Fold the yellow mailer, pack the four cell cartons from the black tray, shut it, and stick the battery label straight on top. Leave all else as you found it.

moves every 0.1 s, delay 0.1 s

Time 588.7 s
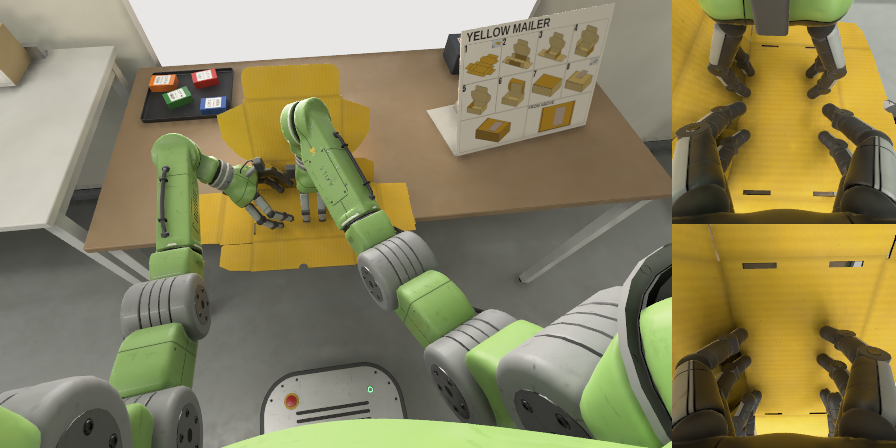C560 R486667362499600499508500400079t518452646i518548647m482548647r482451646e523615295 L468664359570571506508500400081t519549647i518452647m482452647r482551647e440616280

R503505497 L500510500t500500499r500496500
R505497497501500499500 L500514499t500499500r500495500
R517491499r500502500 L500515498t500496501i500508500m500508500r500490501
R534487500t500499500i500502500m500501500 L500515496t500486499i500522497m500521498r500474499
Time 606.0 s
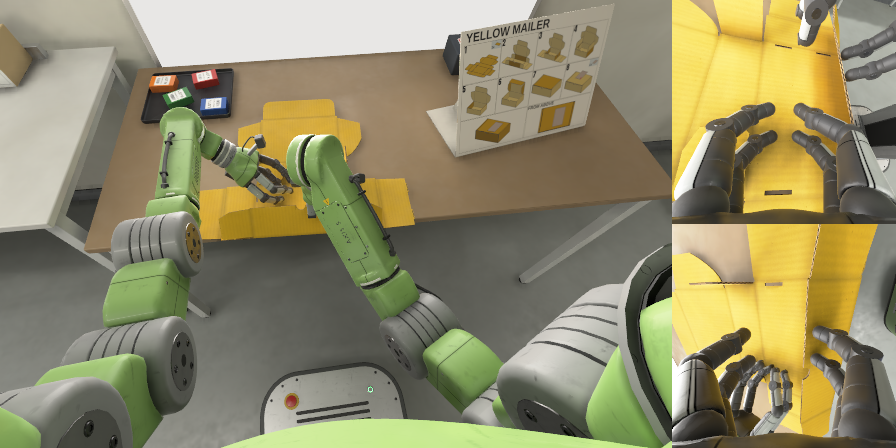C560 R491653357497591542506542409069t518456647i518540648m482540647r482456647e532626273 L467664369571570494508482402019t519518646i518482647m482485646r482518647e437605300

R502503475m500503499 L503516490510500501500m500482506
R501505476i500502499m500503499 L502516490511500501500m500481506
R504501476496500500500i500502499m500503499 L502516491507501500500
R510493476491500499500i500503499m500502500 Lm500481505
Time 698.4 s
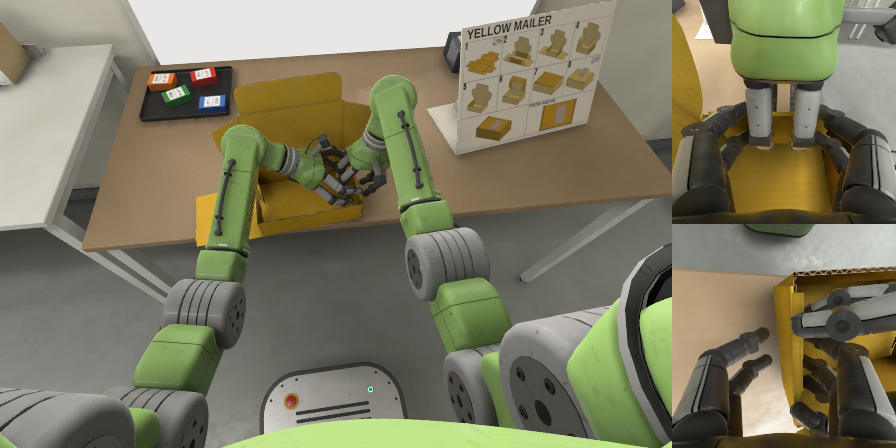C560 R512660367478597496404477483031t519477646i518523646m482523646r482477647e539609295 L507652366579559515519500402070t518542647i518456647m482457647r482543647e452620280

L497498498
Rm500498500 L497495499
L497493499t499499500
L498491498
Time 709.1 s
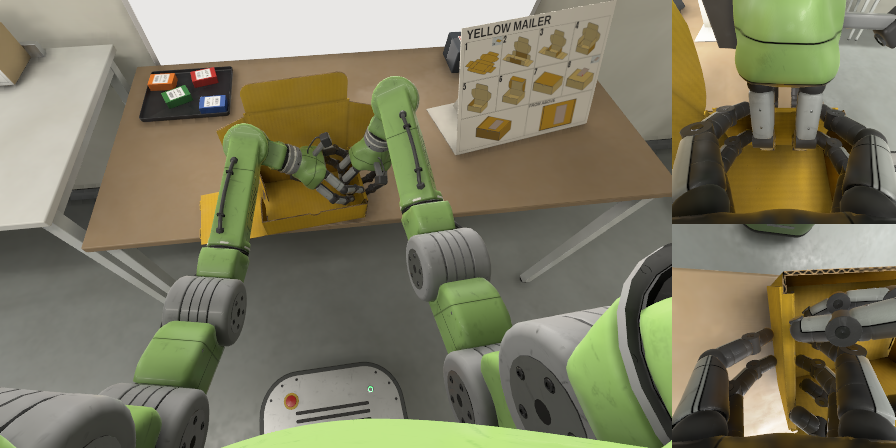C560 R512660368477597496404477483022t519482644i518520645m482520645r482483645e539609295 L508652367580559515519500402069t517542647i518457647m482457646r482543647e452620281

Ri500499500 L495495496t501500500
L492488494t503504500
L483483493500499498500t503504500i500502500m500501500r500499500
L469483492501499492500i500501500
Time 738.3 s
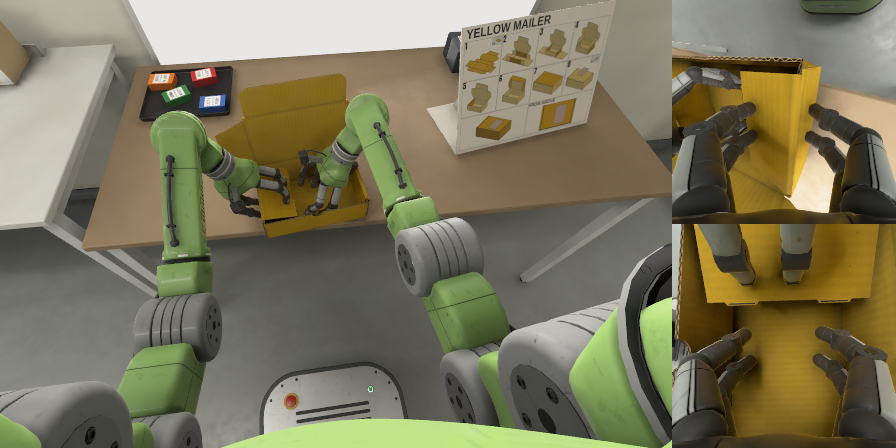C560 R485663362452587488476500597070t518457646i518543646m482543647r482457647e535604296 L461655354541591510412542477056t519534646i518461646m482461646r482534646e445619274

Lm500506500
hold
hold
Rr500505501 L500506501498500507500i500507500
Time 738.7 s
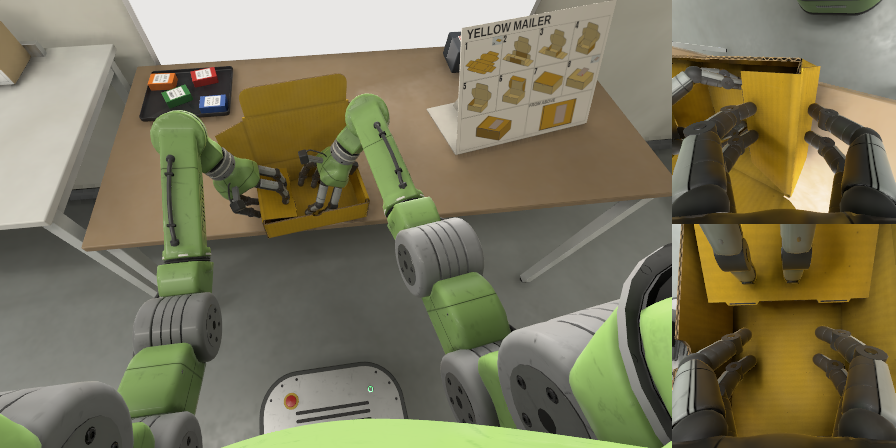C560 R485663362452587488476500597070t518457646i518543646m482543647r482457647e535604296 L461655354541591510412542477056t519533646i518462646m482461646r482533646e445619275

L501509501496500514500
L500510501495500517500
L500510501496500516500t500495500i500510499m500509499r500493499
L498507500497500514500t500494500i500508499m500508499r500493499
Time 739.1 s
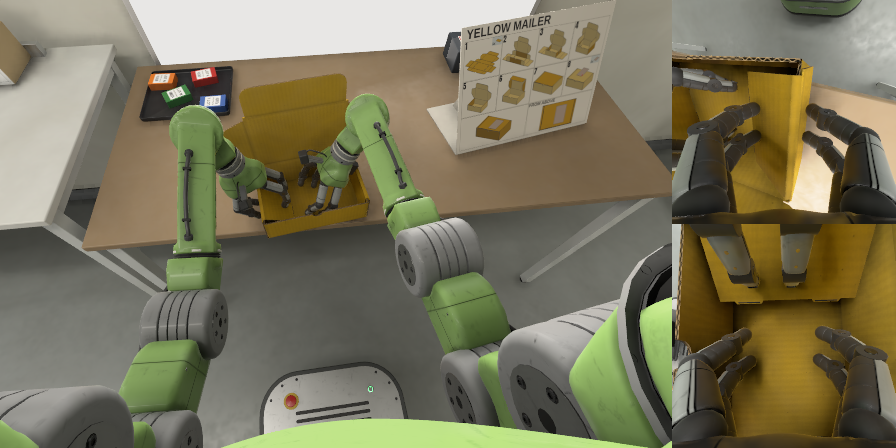C560 R485663362452587488476500597070t518457646i518543646m482543647r482457646e535604296 L461657354527596506407527476049t519531646i518466646m482465646r482530646e447618277

L497507500497500512500t500494500i500508499m500508499
L497506500497500511500t500495499i500507499m500507499r500494499
L498505500497500510500t500495499i500507499m500506499r500494499
L498504500498500507500m500506500r500494500
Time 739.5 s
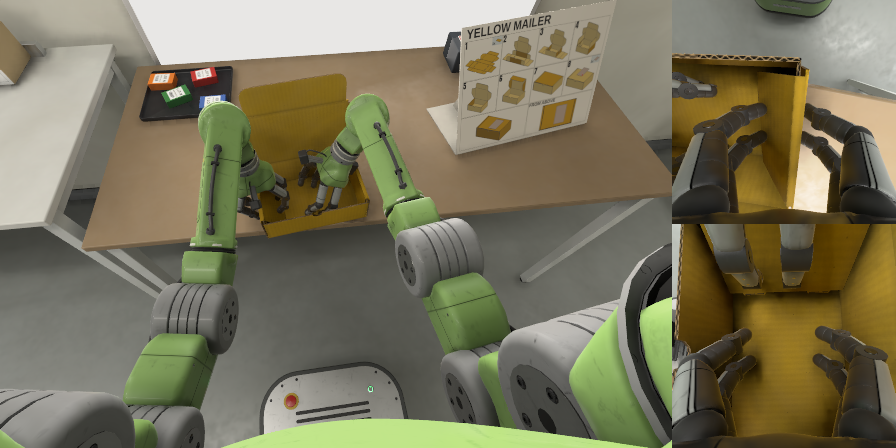C560 R485663362452587488476500597070t518457646i518543646m482543647r482457646e535604296 L459660354509600502404509475034t519524645i518474645m482473645r482524645e451617278

Lt500496500i500506500
Lt500496500i500506499m500506499r500494500
Lt500495499i500508498m500508498r500493498
Lt500494499i500510498m500510498r500491498
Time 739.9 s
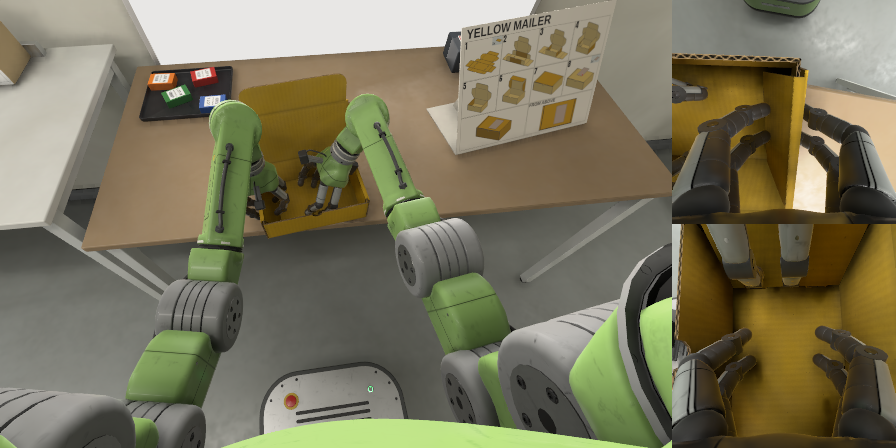C560 R485663362452587488476500597070t518457646i518543646m482543647r482457646e535604296 L459660353502600500403502475026t519520645i518478645m482477646r482520645e452617279

Lt500493498i500511497m500510497r500490497
Lt500492498i500510498m500509498r500488497
Lt500492498i500509498m500508498r500487496
Lt500491497i500508497m500507498r500487495
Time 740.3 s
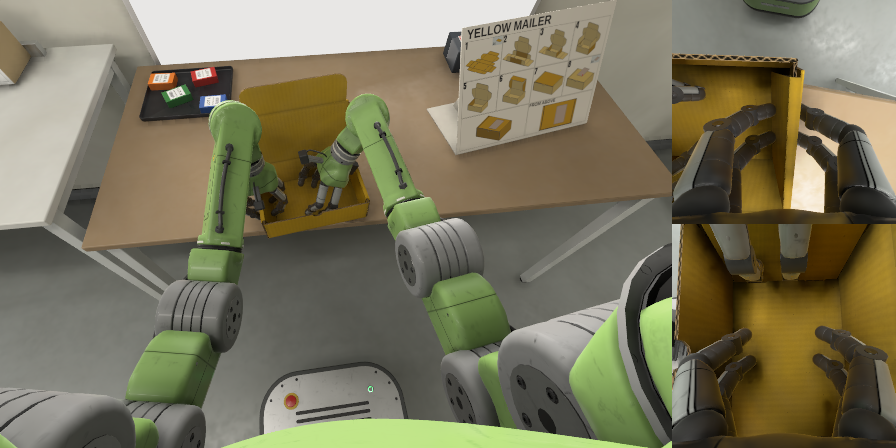C560 R485663362452587488476500597070t518457646i518543646m482543647r482457646e535604296 L458661353502600500403502475016t519517645i518484644m482484644r482516645e452617279

Li500509496m500508497r500486494
L501500501t500490496i500511496m500509496r500485494
L499500501t500489496i500511496m500510496r500484494
Rm500507500 L499500501i500512495m500511496r500483493
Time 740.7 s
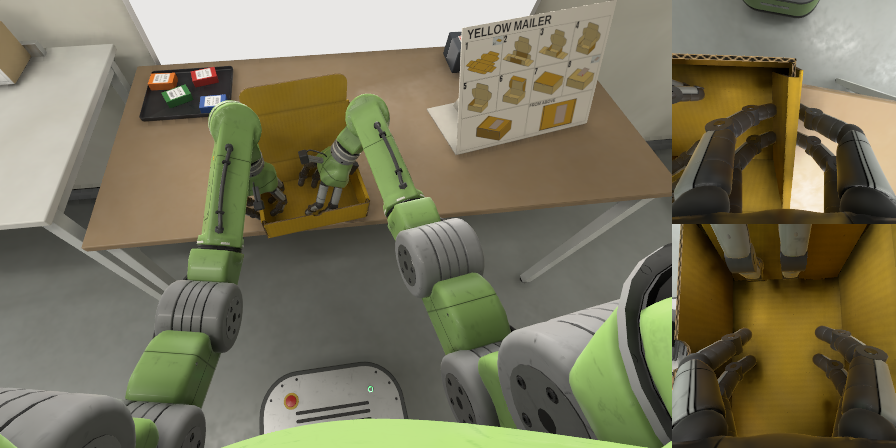C560 R485663362452587488476500597070t518457646i518543646m482543647r482457646e535604296 L458661353502600500403502475014t519516645i518485644m482485644r482515644e452617279

L499501500t500489495i500514494m500512495r500483492
Rr500505502 L499501500i500515494m500513495r500483492
L499500501t500489495i500515494m500513495r500483492
L500500501t500487495i500515494m500514495r500480491
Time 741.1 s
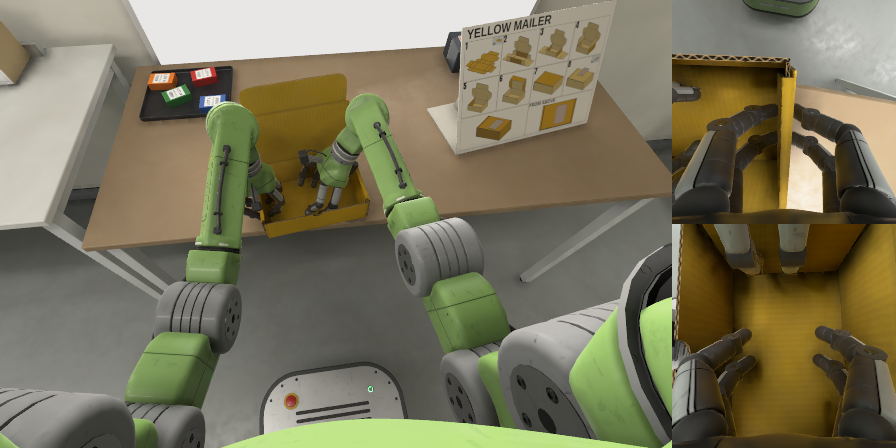C560 R485663362452587488476500597070t518457646i518543646m482543646r482457646e535604296 L457661353502600500403502475005t519511643i518490642m482490642r482510643e452617278

Rm500507501 Lt500486495i500516493m500515495r500479491
Lt500486494i500518492m500516493r500479490
L501501501i500520490m500518491r500478488
Lt500485492i500521489m500520490r500477487
Lt500484491i500522488r500476486
Lt500483491i500523488m500521489r500475486
Li500524487m500522489r500474485
Lt500482490i500525486m500523488r500473484
Lt500481489i500526485m500524487r500472483
Rm500507501 Li500527484m500525486r500471482
Lt500480488i500528483m500526485r500470481
Lt500479487i500529482m500527484r500469480
L502503501499500503500i500530482m500528484r500469479
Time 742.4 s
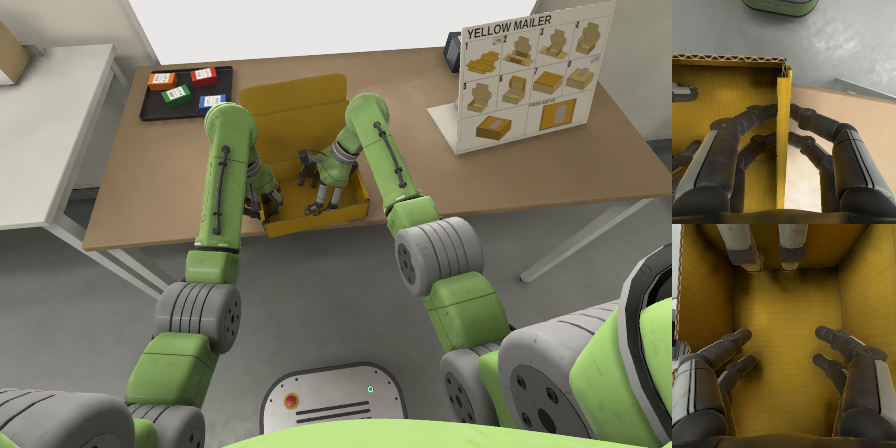C560 R485663362452587488476500597070t518457646i518543646m482543646r482457647e535604296 L457661353502600500403502475003t519509643i518490643m482490643r482509643e451617278

L502506501498500506500t500478486i500531480m500529482r500468478
L502507501498500505500
L501509501t500477485i500532479m500531481r500466476
Rr500504501 Lt500476484i500533479r500465475
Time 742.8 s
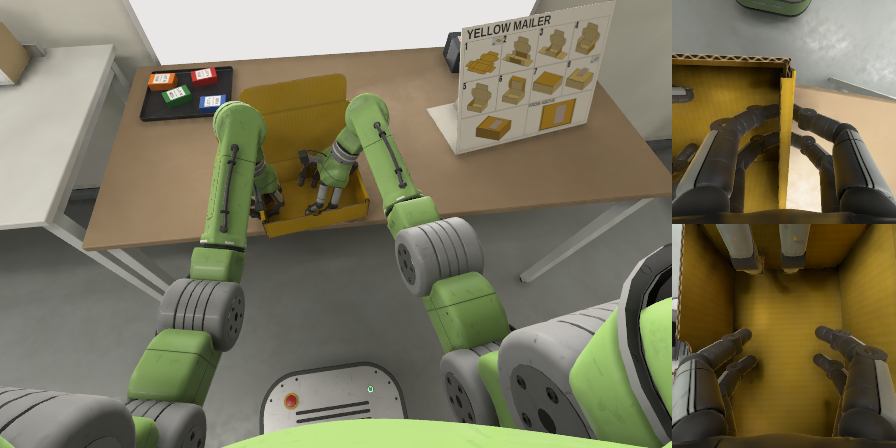C560 R485663363452587488476500597070t518457646i518543646m482544647r482458647e535604297 L457661353496600499403496475002t519509643i518490642m482490643r482509643e453617280

Rm500506501
L500505501500500496500
Rr500503501 L500502501501500493500t499478487i500530482m500528484r500468479
Rm500505500 L501500501t499483491i500523488m500521490r500475485
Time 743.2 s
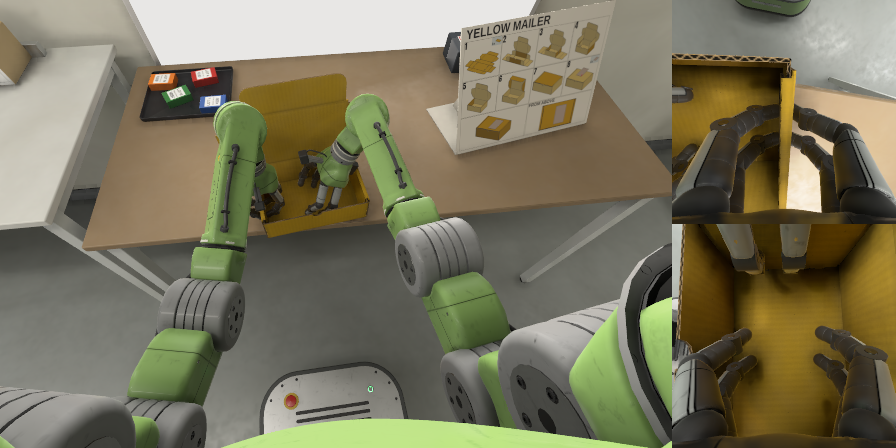C560 R485663363452587488476500597070t518457646i518543646m482544647r482458647e535604296 L457661353499600500403499475002t519509643i518490642m482490643r482509643e452617279

L503498502t500489495i500515494m500513495r500483492
L506498503t500496498i500506498m500505498r500494498
Rm500506501 L507498503t501500500i500500499m500500499r500499500
L507498503t500500499i500499499m500499499r500500499
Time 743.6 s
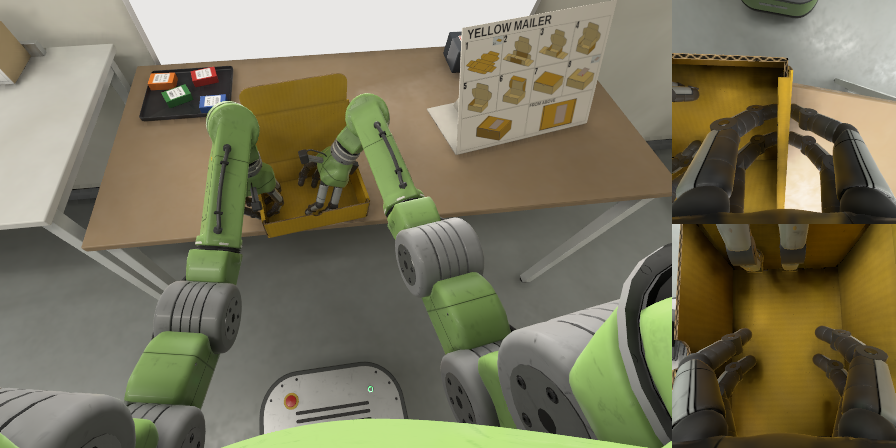C560 R485663362452587488476500597070t518457646i518543646m482543646r482457646e535604296 L458661353501600500403501475005t519511644i518490643m482490643r482511644e452616279

Lt500499499i500498500m500498500r500499499
Lt500499498i500497500m500497500r500498498
Lr500497498
Lt500497498r500496498
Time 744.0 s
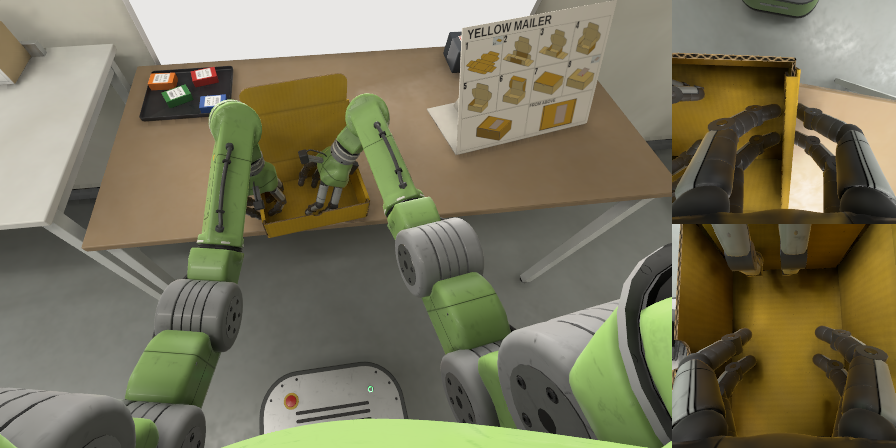C560 R485663362452587488476500597070t518457646i518543646m482543646r482457646e535604296 L458660353502600500403502475012t519516645i518488643m482488643r482516645e452616279

Lt500495497
Lt500498498i500496501m500497501r500498498
L502499501t500504500i500491503m500491503r500505500
L501498501t500505501m500492503r500506501
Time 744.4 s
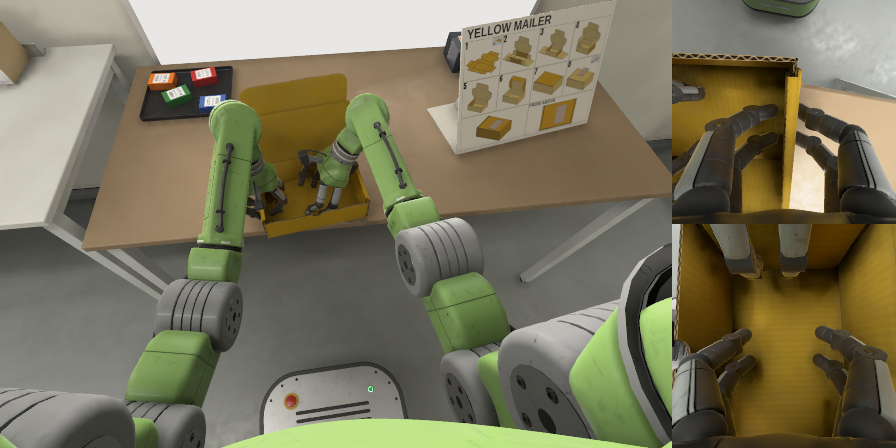C560 R485663362452587488476500597070t518457646i518543646m482543646r482457646e535604296 L459660353502600500403502475018t519518644i518484644m482484644r482518644e452616279

Rr500505502 Lt499512502i500488503m500488503r500512502
L500498501t499507502i500494501m500494501r500507502
L499492501t500509501i500491501m500491501r500509501
L499486501t500503500i500496500m500496500r500503500
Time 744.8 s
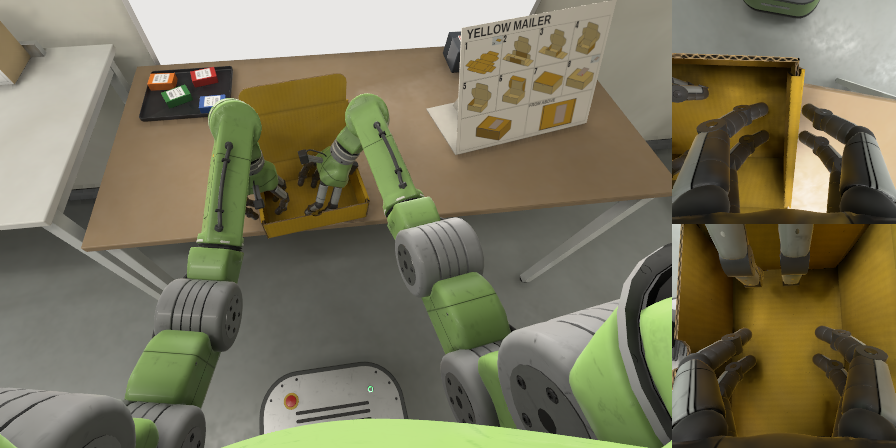C560 R485663362452587488476500597070t518457646i518543646m482543647r482457647e535604296 L459659353502600500403502475037t518527646i518474646m482474646r482527646e452616279

Rm500507501 L498483501t500506500i500492500m500492500r500507500
L499482500t500502500i500496500m500496500r500503500
L499477500t500505500i500494500m500494500r500505500
L499472500t500503500i500497500m500497500
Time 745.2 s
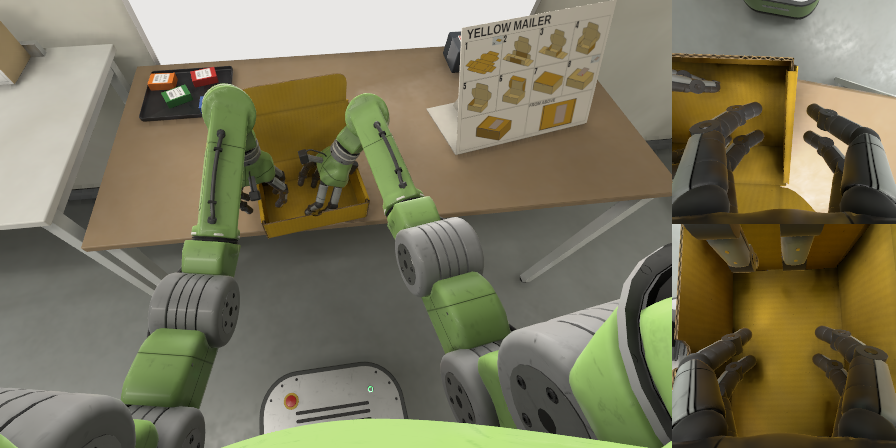C560 R485663362452587488476500597070t518457646i518543646m482543647r482457647e535604296 L458651353502600500403502475049t518533646i518467646m482467647r482533646e452612280

L498469501t500504500i500496500m500496500r500505500
L497471501i500497500m500497500
L498481501
hold
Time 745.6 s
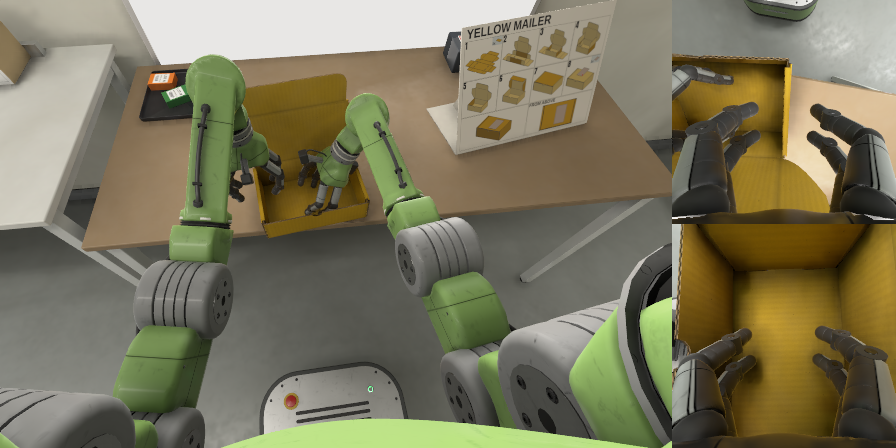C560 R485663362452587488476500597070t518457646i518543646m482543647r482457647e535604296 L457639353502600501403502475057t518537646i518463646m482463647r482537646e452603281

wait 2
Rr500505501
hold
L499502502
L499502503
hold
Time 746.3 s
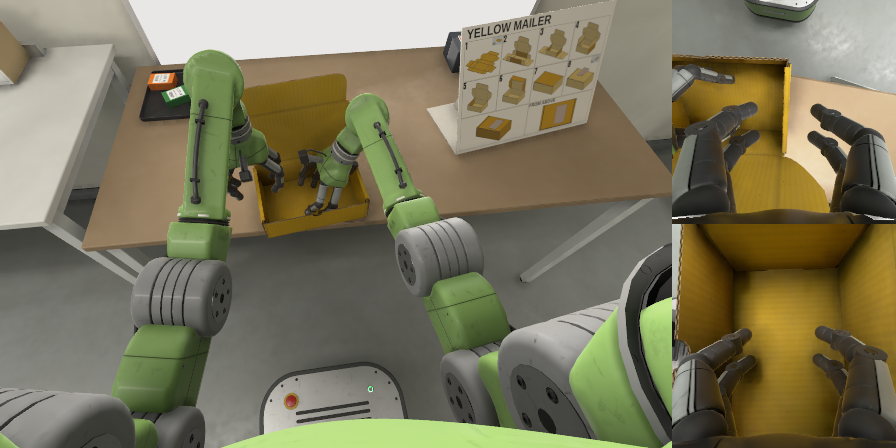C560 R485663362452587488476500597070t518457646i518543646m482543647r482457647e535604296 L457639353502600500403502475058t518537646i518463646m482463646r482538646e452602281

hold
L497501500t500501500
R500512497 L486501496500501500500t500503500i500497500m500497500r500502500
R499510498 L474501492500502500500r500503500
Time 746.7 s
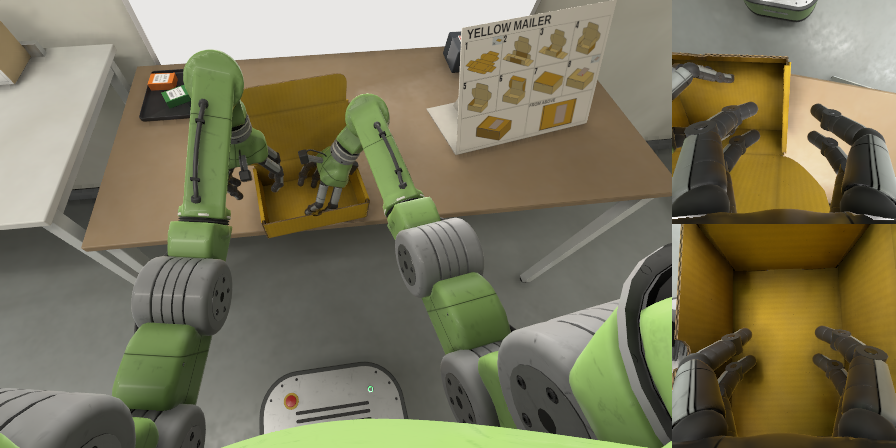C560 R485663362452587488476500597070t518457646i518543646m482543647r482457647e535604296 L456639354502600500403502475059t518537646i518463646m482463646r482538646e451602281

R497509504500501501500 L468501488500503501500t500504500i500496500m500496500r500504500
R495509512500502501500e499504503 L468500487499503501500e490492486
R493509519500502501500m500508500 L469499488499502501500t500504500i500496500m500496500r500504500
R491509523500503501500r500509500 L469500488499502501500
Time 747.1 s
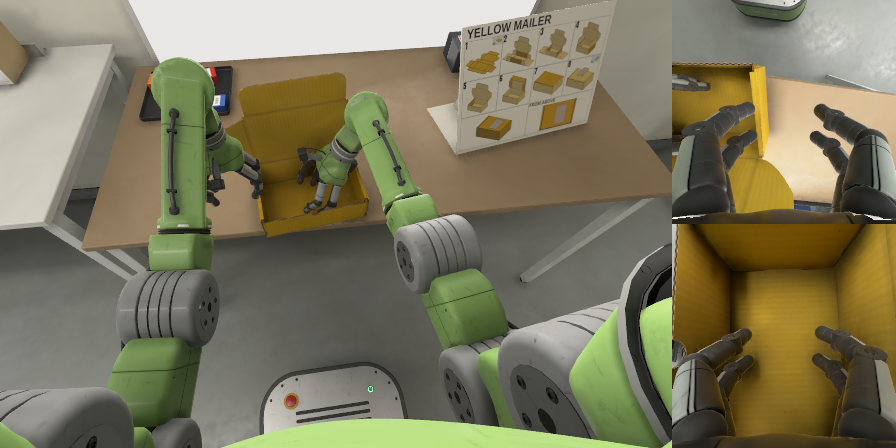C560 R484663365452587489478500597070t518457646i518543646m482542647r482453647e534604298 L445639349502600500402502478066t518541646i518459646m482459646r482541646e447602277

R491509525500503500500r500510500 L473507483499502501500t500505500i500495500m500495500r500505500
R492509525500503500500r500511500e493501522 L477512478500502501500t500502500i500498500m500498500r500502500e497504490
R492509524500503501500r500512500 L480517475500502501500t500505500i500495500m500495500r500505500
R492510524500504501500 L481517474500503500500t500502500i500498500m500498500r500502500
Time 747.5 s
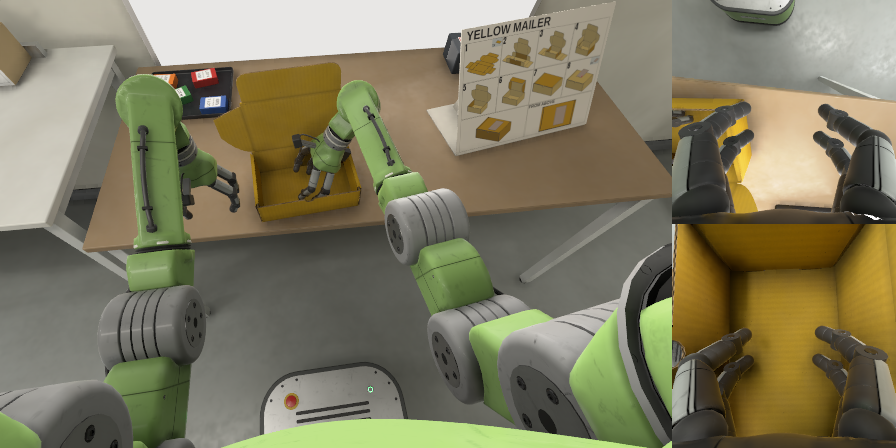C560 R480663376451587490482501598070t518457646i518543646m482542646r482454647e531600310 L432642340501600500402501482075t518546646i518455647m482455647r482545646e444604267

R492510524m500509501r500512500 L481517475500503500500t500506500i500494500m500494500r500506500
R493510524500503500500 L482517477499502500500i500495500m500495500r500505500
R494509521500503500500 L489511486
R495509517500503500500
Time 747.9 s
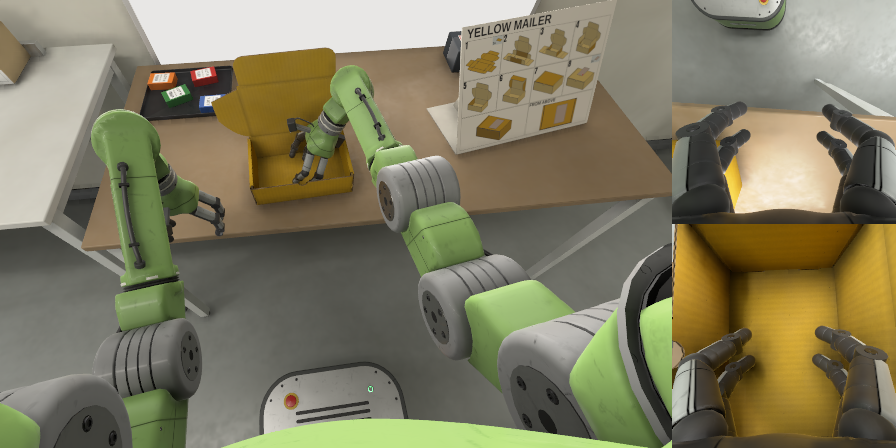C560 R477663387451587492486501599070t518457646i518543646m482543646r482457647e528593321 L425648330501600500401501485087t518552646i518449647m482449647r482551647e443609260

R497509509
R499509502500501501500
L500500500
Rr500506500e502511496 Le500506501
